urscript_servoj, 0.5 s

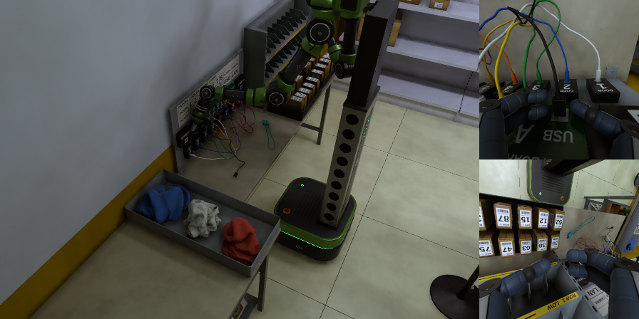R joints 39 -17 143 -1 -108 -138, 299 -322 367, 11 46 -88, -24 87 43, 22, tips 0 -20 130, 12 18 131, -12 19 130. L joints 19 18 72 -27 -70 -112, 585 422 185, 9 -14 -99, 18 98 -12, 28, tips 0 23 130, 12 -22 130, -12 -22 130. Torso joints 811. Base. Camera -400 1796 1490, 36 -65 -67, -87 -48 1
servoj([0.6809, -0.2944, 2.4935, -0.0121, -1.8784, -2.4042]) # right
rq_move(211) # right
set_thumb([0.000, -0.020, 0.130]) # right
set_index([0.012, 0.018, 0.131]) # right
set_middle([-0.012, 0.019, 0.130]) # right
servoj([0.3333, 0.3224, 1.2569, -0.4795, -1.2230, -1.9497]) # left
rq_move(198) # left
set_thumb([0.000, 0.023, 0.130]) # left
set_index([0.012, -0.022, 0.130]) # left
set_middle([-0.012, -0.022, 0.130]) # left
set_torso([0.811])
set_base([0.000, 0.000, 0.0000])

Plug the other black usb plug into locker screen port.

set_index([0.012, 0.019, 0.131]) # right
set_middle([-0.012, 0.019, 0.131]) # right
servoj([0.4208, 0.1443, 1.5609, -0.4437, -1.4168, -1.7649]) # left
rq_move(200) # left
set_base([0.000, 0.000, 0.0001])
